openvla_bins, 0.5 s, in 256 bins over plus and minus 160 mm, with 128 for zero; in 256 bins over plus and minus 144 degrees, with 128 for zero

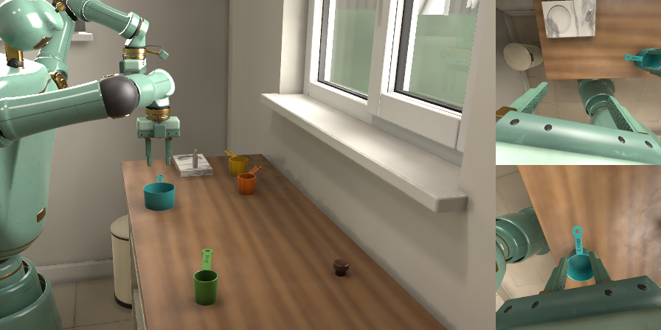R -247 -11 1435, -3 95 30, 96 -5 26, 40. L -341 -205 1587, -3 95 30, 2 30 -95, 110. Base. Camera 541, 3 -95 -30

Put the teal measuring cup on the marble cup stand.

129 141 135 128 134 130 92 128 128 128 128 128 128 255 128 128 128
